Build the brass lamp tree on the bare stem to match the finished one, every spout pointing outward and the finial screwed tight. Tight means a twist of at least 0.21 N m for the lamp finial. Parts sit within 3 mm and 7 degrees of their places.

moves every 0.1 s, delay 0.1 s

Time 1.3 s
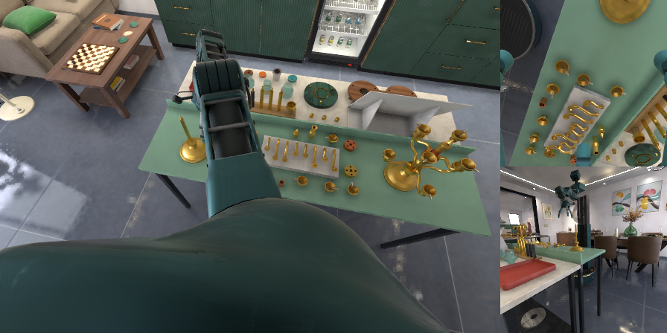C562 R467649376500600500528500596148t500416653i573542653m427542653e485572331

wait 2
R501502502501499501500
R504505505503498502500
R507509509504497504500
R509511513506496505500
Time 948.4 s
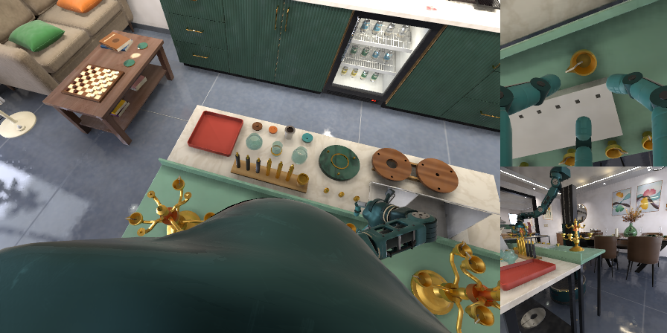C562 R605702299500600500541500409054t500464652i531518653m469518652e551629263

R500521500e501519500
R500526500e502521500
R500526500e502520500
R500522500e501520500
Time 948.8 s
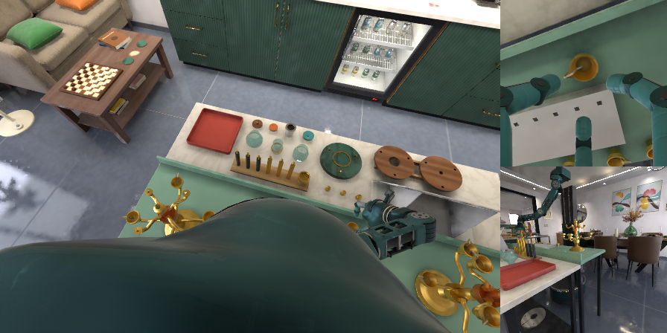C562 R605703299500600500541500409054t500464652i531518653m469518652e551628264

R500520500e500520500
R500519500e500521500
R500518500e499522500
R500512500e498521499
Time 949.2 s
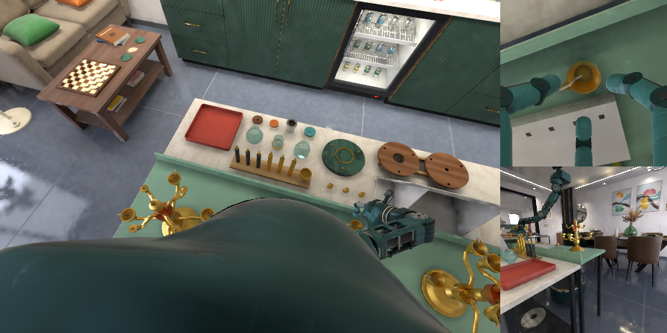C562 R605704299500600500541500409054t500464652i531518653m469518652e551629264

hold
hold
hold
hold
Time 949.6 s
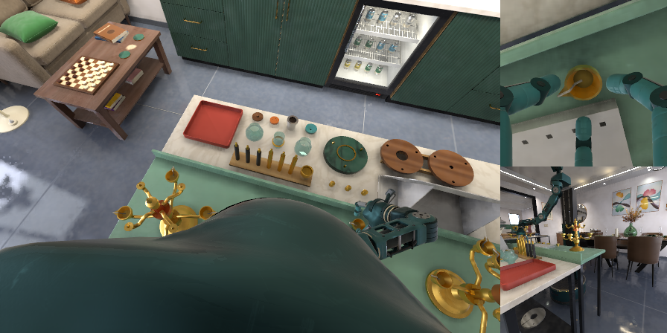C562 R605702299500600500541500409054t500464652i531518653m469518652e551629263

hold
R500503501
R500506501
R500509500
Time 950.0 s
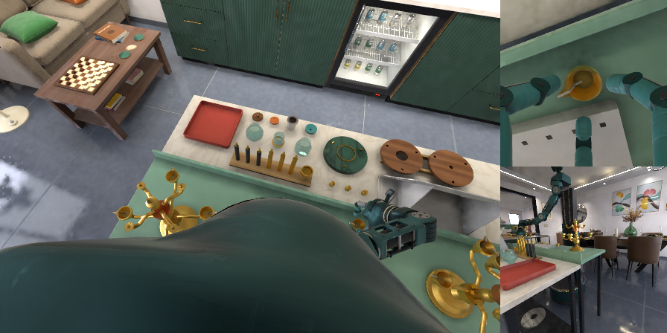C562 R605703299500600500541500409054t500464652i531518653m469518652e551629263

R500510500
R500511500
R500511501
R500511500
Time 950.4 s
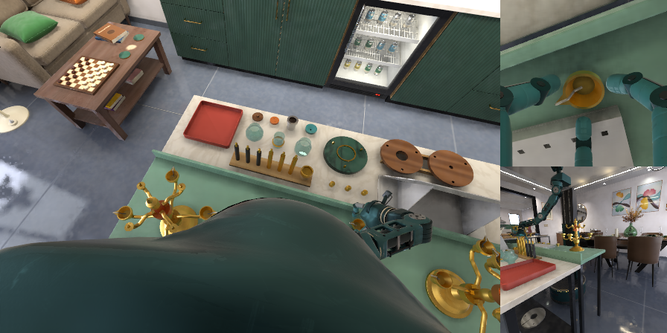C562 R605707299500600500541500409054t500464652i531518653m469518652e553627264

R500510500
R500508500
R500505500
hold
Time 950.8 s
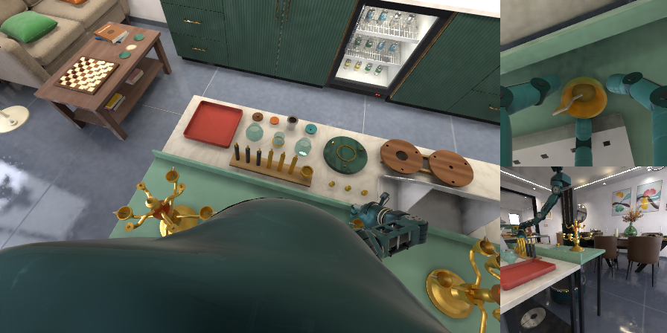C562 R605711299500600500541500409054t500464652i531518653m469518652e555625265

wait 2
Rt500505500i495497500m504497500
hold
Rt500505500i495497500m504497500
Rt500505500i495497500m504497500
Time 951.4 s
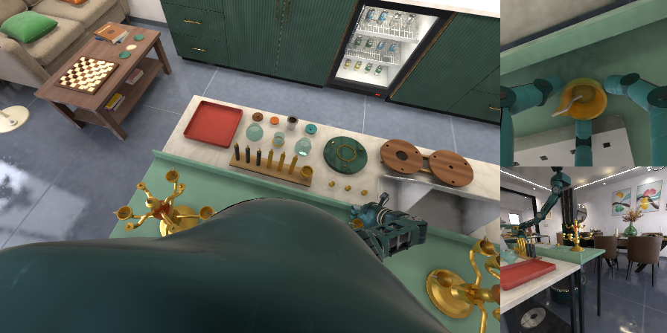C562 R605711299500600500541500409047t500468652i527516653m472516652e555625265

Rt500505500i499499500m504497500
Rt500502500i496498499m503498499
Rt500506497i490494496m509495496
Rt500509496i486492494m513493494
Rm512493495
Rt500510496i486492494m513492494
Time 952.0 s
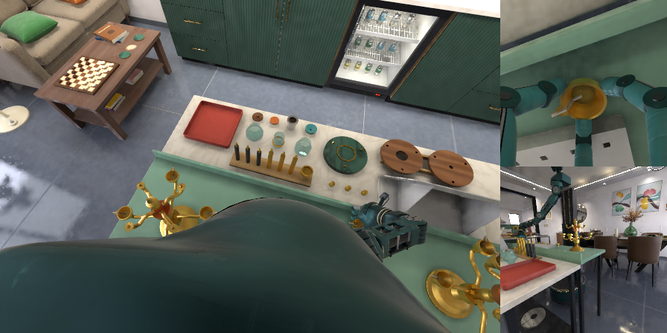C562 R605711299500600500541500409040t500472652i525514652m475514652e555625265

Rt500511496i485491493m515492494
Rt500512496i483490493m517491493
hold
R500498500e501497500
R500492500e501491500
R500483500e500483500
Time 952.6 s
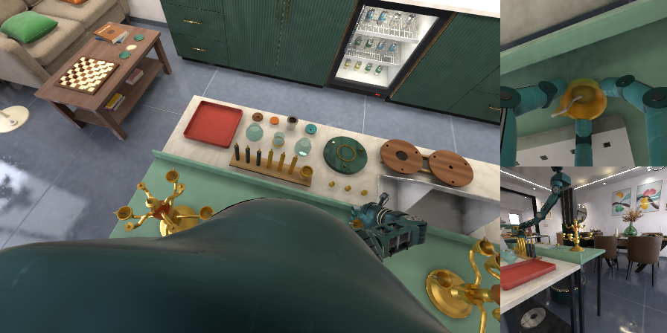C562 R605712299500600500541500409040t500472652i524514652m475514652e555625265

R500475500e498480499
R499470500e496481499
R499472500e496481499
R500476500e500478500
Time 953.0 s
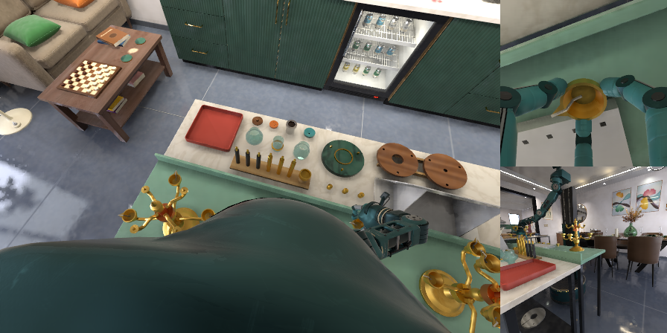C562 R605710299500600500541500409040t500472652i524514652m475514652e554627265

R500478500e501477500
R501480500e503476501
R500487500e505477501
hold
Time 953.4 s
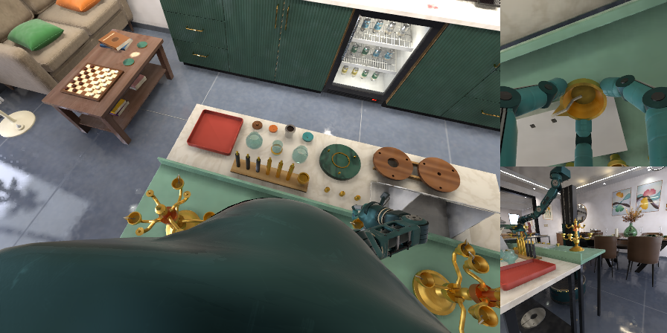C562 R605711299500600500541500409040t500472652i524514652m475514652e554627265

hold
hold
hold
hold
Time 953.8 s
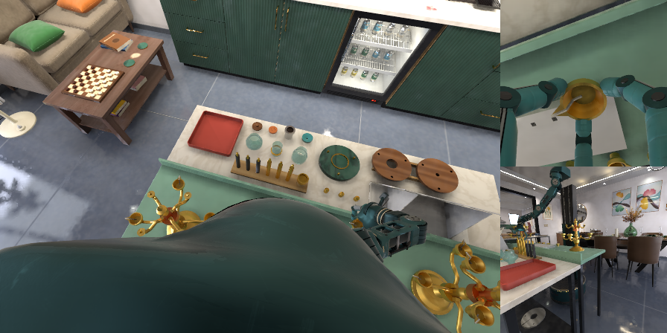C562 R605712299500600500541500409040t500472652i524514652m475514652e555625265

R500493500
R499486500
R495481500501502499500
R488479500502503499500
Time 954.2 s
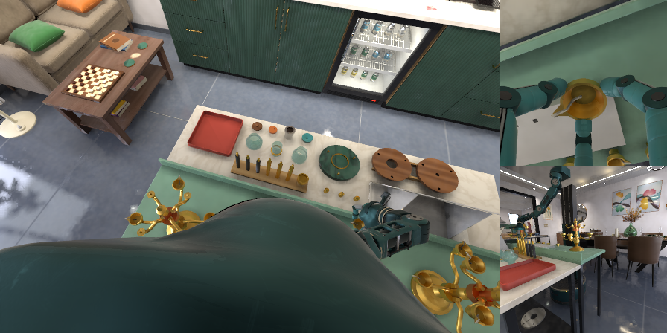C562 R605708299500600500541500409040t500472652i524514652m475514652e553626264

R479478501502503499500
R471477502
R464479504500500499500
R460481505499498499500
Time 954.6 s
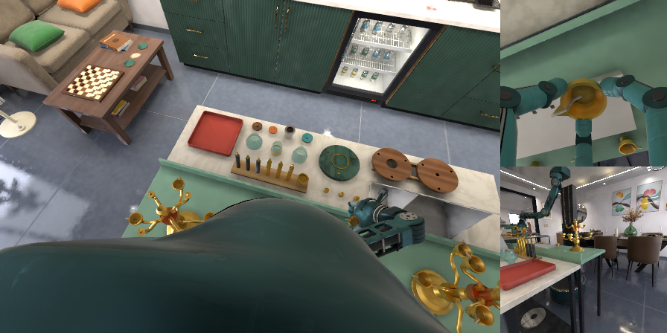C562 R595699299502600502538501407040t500472652i524514652m475514652e541635261

R456483506499497500500
R456484505498496501500
R455486504498495501500
R456487503498494501500
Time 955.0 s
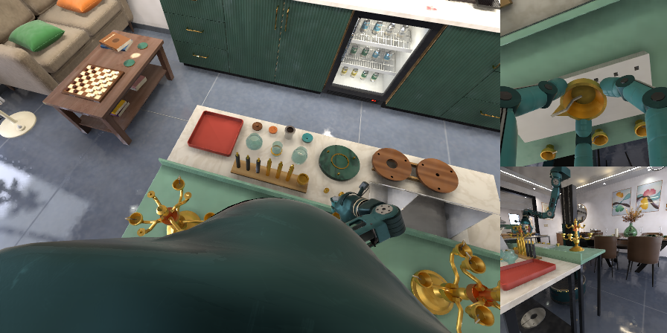C562 R577692301502600500542499409040t500472652i524514652m475514652e525641258

R455487503498494501500
R454487504498493501500
R454489504498493501500
R453491502498492501500
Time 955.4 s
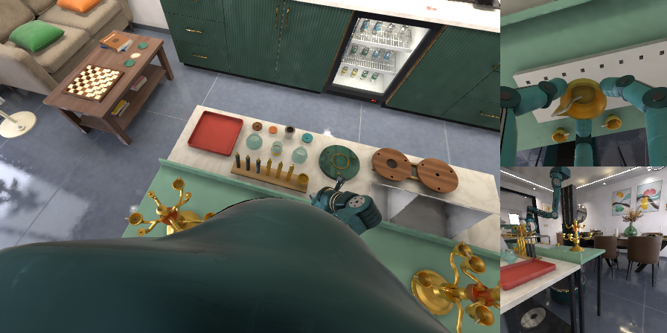C562 R559687303502600497550497414040t500472652i524514652m475514652e513644255

R453490500499491501500
R453489498499490501500
R454489498499490502500
R454490498499489502500
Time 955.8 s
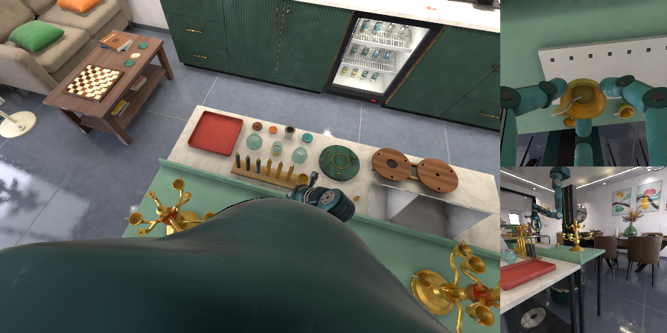C562 R539683303502600495561495421040t500472652i524514652m475514652e504645249

R455491498499487502500i483492493
R455491498499486502500
R455490497499486502500
R456489495500485502500
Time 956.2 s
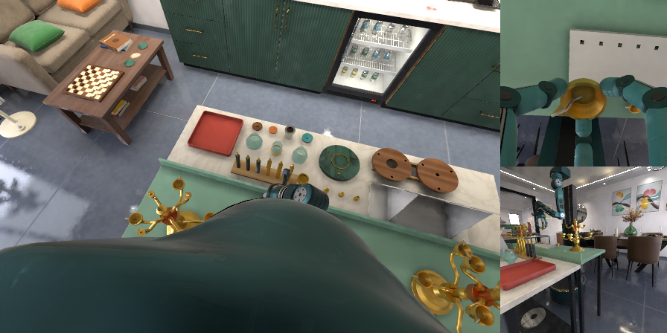C562 R520679302501600494575495434040t500472652i524514652m475514652e499645243

R457489493500484503500i483492493
R458490492500484503500i483492493
R460490491500484503500i483492493
R462491491501484503500i483492493
